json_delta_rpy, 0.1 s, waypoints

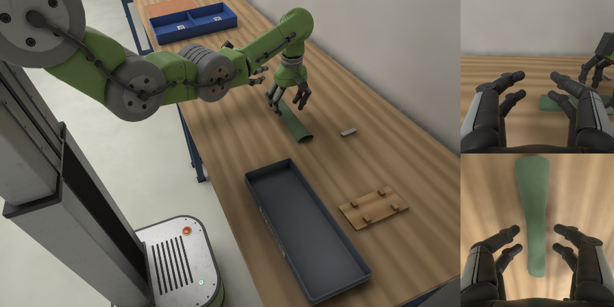R 579 40 912, -1 0 -100, -100 2 1, 55, tips 19 -36 147, 18 35 147, -18 35 147, -18 -35 147. L 547 190 970, 97 -1 -26, -2 -100 0, 40, tips 18 28 147, 18 -28 147, -18 -28 147, -18 28 146. Base. Camera 203 -609 1498, 18 66 -73, 94 -34 -8

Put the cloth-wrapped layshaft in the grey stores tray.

{"right": {"position": {"x": 1.0, "y": 0.7, "z": -4.9}, "rotation": {"roll": -0.3, "pitch": -0.5, "yaw": 0.0}, "thumb": {"thumb_x": 0.0, "thumb_y": -0.2, "thumb_z": 0.0}, "index": {"index_x": 0.0, "index_y": 0.7, "index_z": 0.0}, "middle": {"middle_x": 0.0, "middle_y": 0.5, "middle_z": 0.0}, "ring": {"ring_x": 0.0, "ring_y": -0.5, "ring_z": 0.0}}, "left": {"position": {"x": -0.2, "y": -0.5, "z": -0.7}, "rotation": {"roll": -0.4, "pitch": 0.2, "yaw": -0.1}, "grip": 0.31, "thumb": {"thumb_x": 0.0, "thumb_y": 0.1, "thumb_z": 0.0}, "index": {"index_x": 0.0, "index_y": -0.1, "index_z": -0.1}, "middle": {"middle_x": 0.0, "middle_y": -0.1, "middle_z": -0.2}, "ring": {"ring_x": 0.0, "ring_y": 0.0, "ring_z": 0.9}}, "base": {"forward": 0.2, "left": 0.3, "turn_left": 0.0}}
